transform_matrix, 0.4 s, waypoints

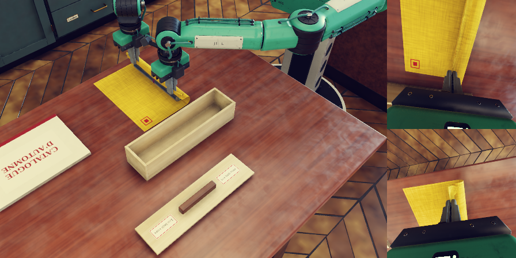R 639 -353 56, 0 0 -100, -98 21 0, 2. L 681 -167 56, 0 0 -100, -98 21 0, 2. Camera 1382 396 922, -53 -36 -76, -57 82 1
right matrix: -0.206 -0.979 0.003 0.639 -0.979 0.206 0.002 -0.353 -0.003 -0.003 -1.000 0.056; gripper: 0.002
left matrix: -0.212 -0.977 -0.004 0.681 -0.977 0.212 0.003 -0.167 -0.002 0.004 -1.000 0.056; gripper: 0.002

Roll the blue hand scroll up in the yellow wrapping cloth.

right matrix: -0.205 -0.979 0.013 0.640 -0.979 0.205 0.000 -0.353 -0.002 -0.013 -1.000 0.056; gripper: 0.000
left matrix: -0.204 -0.979 0.002 0.683 -0.979 0.204 0.003 -0.167 -0.003 -0.001 -1.000 0.056; gripper: 0.000
